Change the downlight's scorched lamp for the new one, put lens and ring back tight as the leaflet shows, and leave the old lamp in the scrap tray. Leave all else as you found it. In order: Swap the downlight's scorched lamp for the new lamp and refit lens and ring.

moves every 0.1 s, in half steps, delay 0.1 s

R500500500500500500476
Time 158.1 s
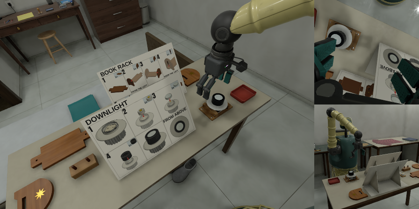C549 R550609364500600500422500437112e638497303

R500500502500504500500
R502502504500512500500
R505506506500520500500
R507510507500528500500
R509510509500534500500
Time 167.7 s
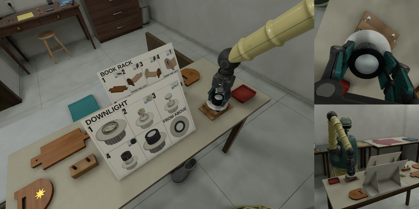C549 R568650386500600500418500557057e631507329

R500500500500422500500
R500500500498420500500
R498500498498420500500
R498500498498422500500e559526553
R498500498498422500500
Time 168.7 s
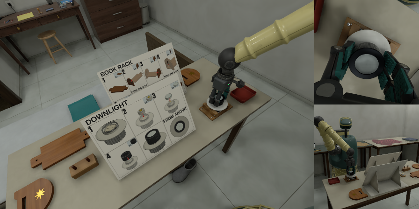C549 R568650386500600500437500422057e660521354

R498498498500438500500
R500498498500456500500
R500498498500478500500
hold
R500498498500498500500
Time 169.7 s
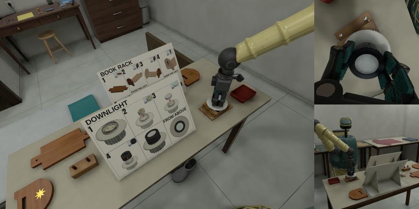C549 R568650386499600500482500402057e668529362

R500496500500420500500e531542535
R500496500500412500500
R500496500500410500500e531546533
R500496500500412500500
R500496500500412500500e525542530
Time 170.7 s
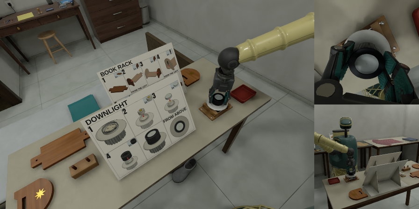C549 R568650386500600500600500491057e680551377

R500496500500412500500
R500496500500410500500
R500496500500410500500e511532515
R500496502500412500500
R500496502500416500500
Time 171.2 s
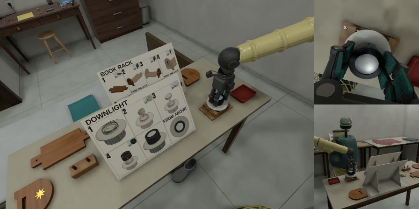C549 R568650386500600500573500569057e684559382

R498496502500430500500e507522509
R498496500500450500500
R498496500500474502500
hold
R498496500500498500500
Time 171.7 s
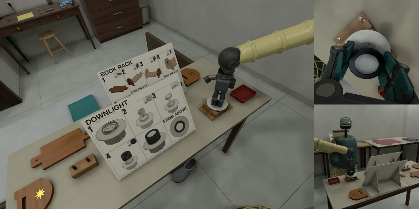C549 R568650386500600500541500591057e685563384

hold
hold
R498498500500502500516
R498502500
hold
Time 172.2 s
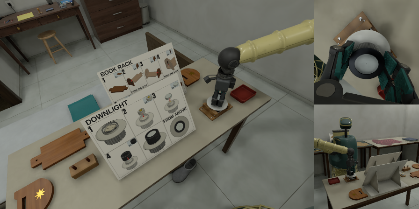C549 R568650386500600500540500592075e684563384

hold
hold
hold
hold
R500500500500520500500
R500500500500544500500
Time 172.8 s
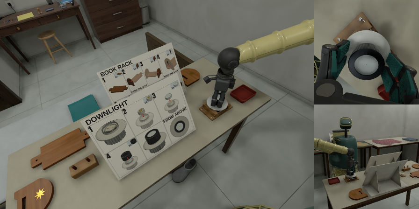C549 R568650386500600500546500589073e684562383

R500498498500570500500e497482492
R500498498502588500500
R500500500502596500500e493470487
R500498498500598500500
R500500498500598500500
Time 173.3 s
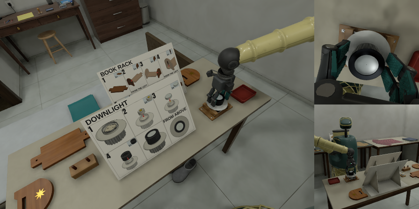C549 R568650386500600500596500528073e682555380

R500498500500598500500e488466481
R500498500500598500500
R500500500500598500500e486464479
R500500498500598500500
R500498498500598500500
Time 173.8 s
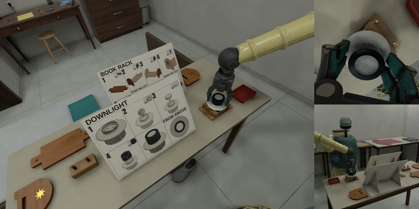C549 R568650386500600500580500440073e678545374

R500496498500598500500e477456470
R498498498500596500500
R498500500500596500500e469456467
R500500500500598500500
R500498500500598500500e462452461
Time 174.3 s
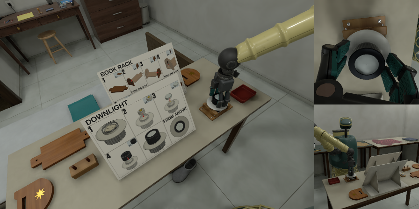C549 R568650386499600500499500400073e670532365

R500498500500598500500
R498500500500598498500e454454454
R498498498500598498500
R500498498500598500500
R500498498500596500500e447456446
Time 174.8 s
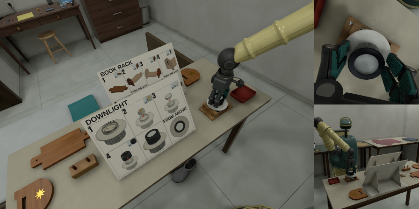C549 R568650386500600500419500442073e657519351

R500500500500596500500
R500500500500598500500e439464445
R500498498500598500500
R500498498500596500500
R500500500500596500500e433476444
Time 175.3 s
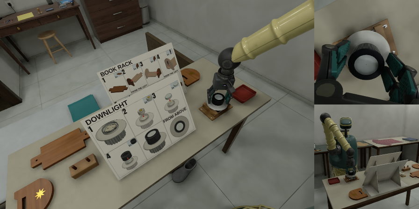C549 R568650386499600500405500530073e640510336

R500500500500596500500
R500498500500598500500e431486444
R500498498500598498500
R500498500500596498500e429494444
R500500500500596500500
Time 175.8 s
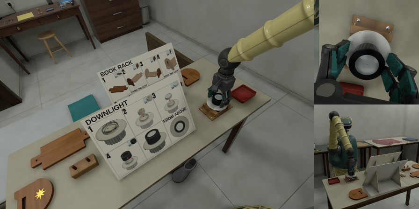C549 R568650385500600500468500595073e621506320

R500500500500596500500
R498500500500598500500e427508446
R498500500502596500500
R500500500500594500500e429514450
R500500498500576500500
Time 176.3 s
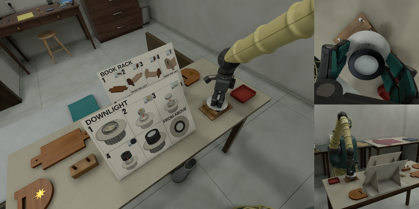C549 R568650386500600500556500583073e601509306

R500500500500554500500
R500500500500528500500
hold
hold
R502500500500500500474
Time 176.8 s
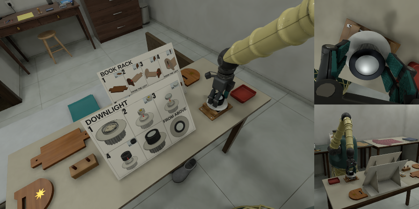C549 R567650386499600500575500566073e595510302

hold
hold
hold
hold
hold
R498500498500478500500e519494512
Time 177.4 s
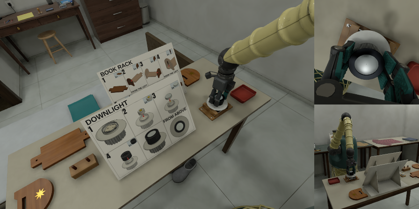C549 R568650386499600500576500565057e595510302

R500500498500454500500
R500498498500430500500
R500498498500412498500e568484546
R500496498500402500500
R500496498500400500500
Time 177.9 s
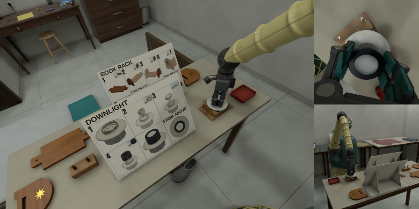C549 R568650386500600500518500598057e610507312

R500496500500400500500
R500496500500402502500e579496557
R500496500500402502500
R500496500500402502500e579508559
R500498500500402502500
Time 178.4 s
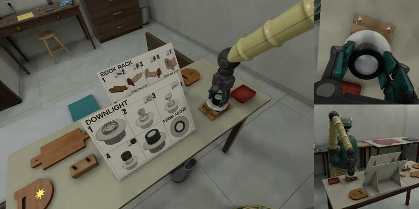C549 R568650386500600500431500572057e629507327

R500498500500402502500e578518561
R500498500500402500500
R500498500498402500500e576528564
R500496500498404500500
R500496500498404500500e570536562
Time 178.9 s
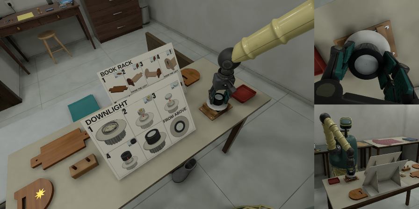C549 R568650386500600500401500488057e648513343

R500496500500402500500
R500496500500402500500e563546559
R498498500500404500500
R498498500500404500500
R498498500500402500500e549550552
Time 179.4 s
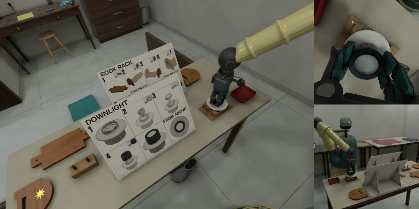C549 R568650386500600500451500413057e664525358

R498498500500402500500
R498496500500402500500e540552543
R498496500500402500500
R498496500500402500500
R498496500500404500500e529548536
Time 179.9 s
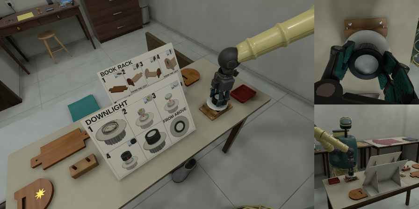C549 R568650386500600500541500409057e674538370

R498496500500404500500
R500496500500402500500
R500496500500402500500e522542526
R500496498500402500500
R500496498500402500500
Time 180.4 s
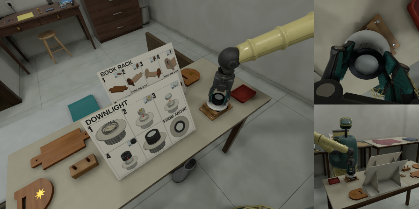C549 R568650386500600501598500478057e680550377

R500496498500402500500e516538521
R500496498500402500500
R500496500500402500500e510534517
R500496500500402500500
R500496500500406500500e507530513
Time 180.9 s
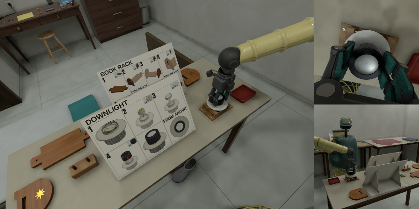C549 R568650386499600500576500566057e684560382

R500496500500422498500
R500496500500444500500
R500496500500472500500
hold
hold
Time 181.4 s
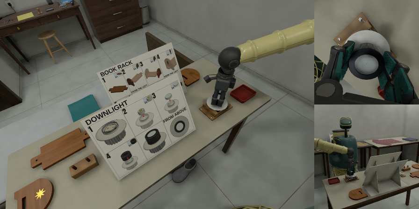C549 R568650386499600500541500591057e685563384

R500500500500500500517
hold
R500502498
hold
hold
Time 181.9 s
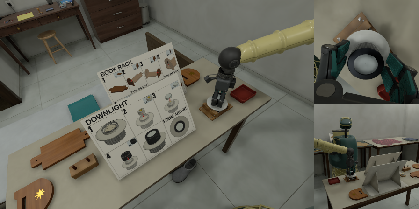C549 R568650386499600500541500591074e685563384

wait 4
R498498498
hold
hold
hold
R500500498500520500500
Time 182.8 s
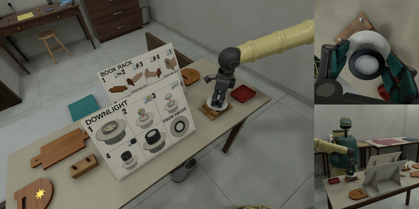C549 R568650386499600500541500591074e685563384

R500500498500544500500e496492496
R500498498500570498500
R500498500500588498500e491474489
R498498500500596500500
R500500500500598500500e493470485
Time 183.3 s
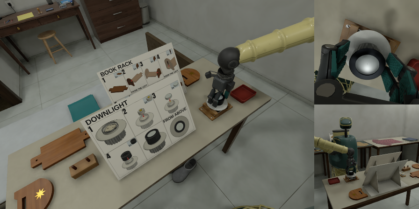C549 R567650386500600500589500546074e683558381

R500498498500598500500
R500498498500598500500e488466481
R500498500500598500500
R500500500500598500500e484462479
R498500500500598500500
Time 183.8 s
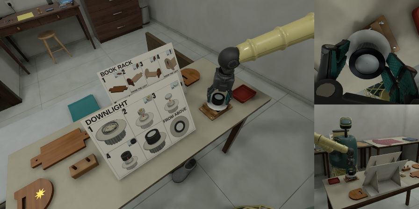C549 R568650386500600500589500455074e679548376

R498498498500598500500e478460474
R500498498500598500500
R500498498500596500500e475456468
R500498498500596498500
R500498498500598498500e467454465
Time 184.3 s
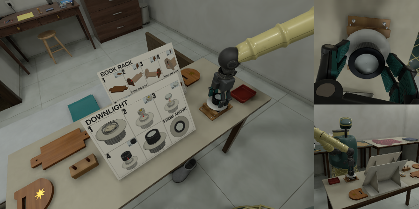C549 R568650385500600500518500402074e672536368

R498498500500598500500
R500498500500598500500
R500498500500598500500e458450454
R500498498500598500500
R500500500500596500500e449456450
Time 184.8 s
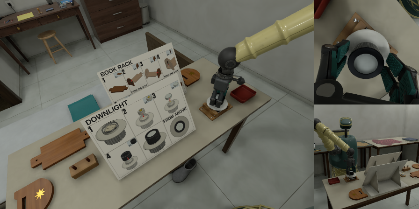C549 R568650385499600500431499428074e661522355

R500500500500596500500
R500500498500598498500e441460445
R500498498500598498500
R498498500500596500500e437466441
R500498500500596500500e437470443
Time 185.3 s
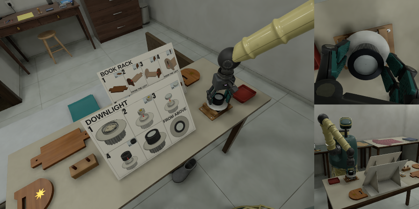C549 R567650385500600500401500512074e645512340

R502500500500598500500
R500500500502598500500e431478442
R500500498500596500500
R500500498500596500500
R500500500500596500500e427492442
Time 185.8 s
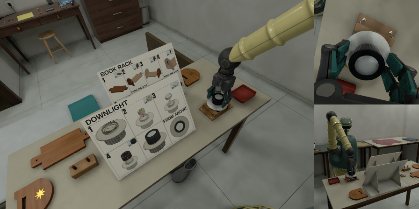C549 R568650385499600500451500587074e626506324

R500500500500596500500
R500500500500598500500e429502448
R500500498500598500500
R500498498500596500500
R500498500500592500500e429514450
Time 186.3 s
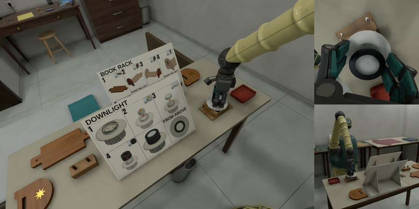C549 R568650385499600500541500591074e606507309

R500500500500576500500
R500500500500554498500
R500498500500528498500
R500500500500508500500
hold
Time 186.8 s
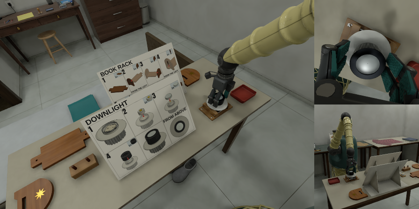C549 R568650385500600500576500566074e596510302

hold
R498498498500500500474
hold
hold
hold
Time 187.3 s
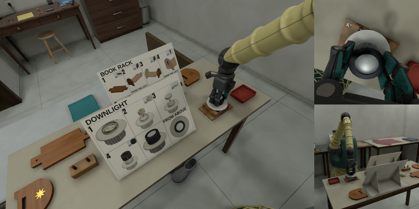C549 R568649386500600500576500565057e596510302

hold
hold
R498500498500478500500e521494514
R498500496500454500500
R500500496500430500500
R498498496500412500500e570484548
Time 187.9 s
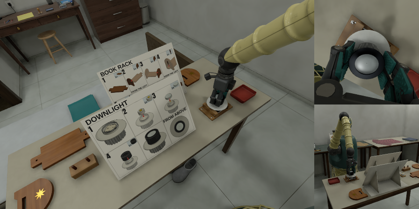C549 R568649386500600500552500585057e603508307

R498498498500402500500
R498498498500400500500
R498498498500400500500e579496557
R498498498500400500500
R498498498498400502500
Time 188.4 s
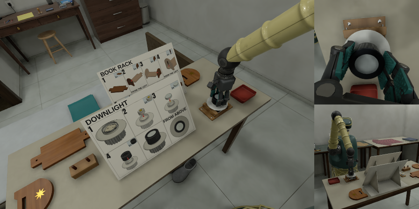C549 R568649386501600501462500593057e623506321

R500498498498402502500e582510563
R500498498498402500500
R498498498498402500500e580520565
R498498498498400500500
R498498498498400500500
